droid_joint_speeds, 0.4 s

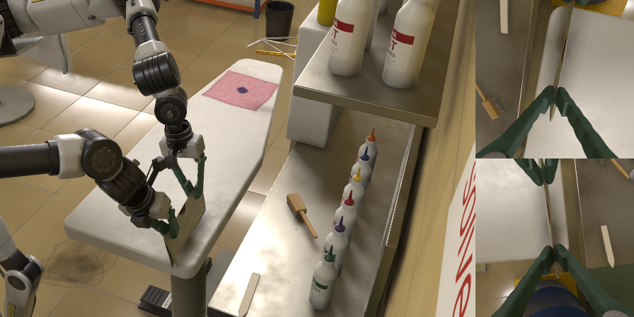R joints 124 11 -109 71 -48 16 -119, 700 9 102, 17 44 -88, 97 7 22, 2. L joints 132 13 -118 78 -66 9 69, 692 157 99, 22 2 -97, -97 -6 -22, 2. Torso joints 490. Camera 1134 -772 991, -27 75 -61, 93 37 5

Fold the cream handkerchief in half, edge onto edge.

[-0.03, 0.18, 0.02, 0.47, 0.13, -0.47, 0.09, 0.96, 0.00, 0.12, 0.04, 0.47, 0.07, -0.46, 0.30, 0.96, 0.000]
